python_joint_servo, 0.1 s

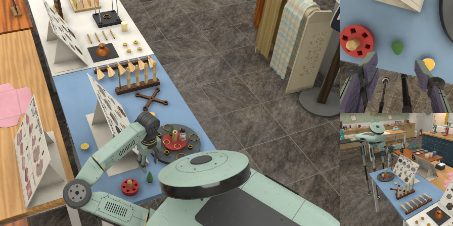R joints -32 105 64 124 63 102 97, 515 -195 125, 0 0 -100, -27 -96 0, 55. Torso joints 617. Base. Camera -175 586 1430, 43 -57 -70, -78 -62 2
arm.servo_j([-0.556, 1.825, 1.121, 2.167, 1.099, 1.778, 1.693])
arm.gripper.move(0.055)
torso.move(0.617)
base.move(0.000, 0.000, 0.000)

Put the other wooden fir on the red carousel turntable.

arm.servo_j([-0.547, 1.844, 1.143, 2.159, 1.099, 1.752, 1.747])
